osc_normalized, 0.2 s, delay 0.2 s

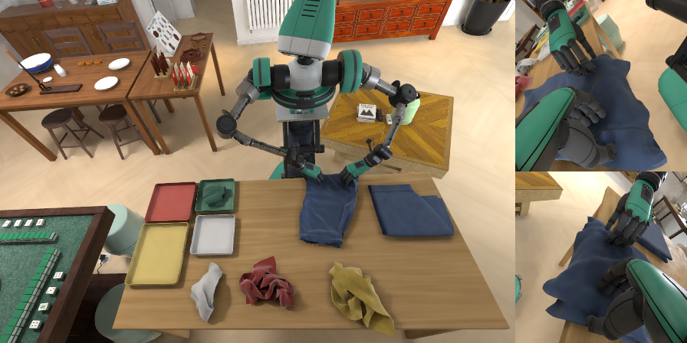R 357 28 23, 1 5 -100, 17 98 5, 42, tips 15 18 125, 21 75 125, 4 75 125, -12 76 122, -27 78 109. L 359 218 23, 1 -5 -100, -14 99 -5, 42, tips 15 -18 125, 21 -75 125, 4 -75 125, -12 -76 122, -28 -78 110. Base. Camera 1131 -152 1108, -61 -8 -79, -1 100 -9

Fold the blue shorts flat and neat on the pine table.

[-0.001, 0.001, -0.012, 0.000, 0.000, 0.000, 0.12, 0.000, 0.000, 0.000, 0.000, 0.000, 0.000, 0.000, 0.000, 0.000, 0.000, 0.000, 0.000, 0.000, 0.000, 0.000, 0.002, -0.002, -0.014, 0.000, 0.000, 0.000, 0.13, 0.000, 0.000, 0.000, 0.000, 0.000, 0.000, 0.000, 0.000, 0.000, 0.000, 0.000, 0.000, 0.000, 0.000, 0.000, 0.000, 0.000, 0.000]
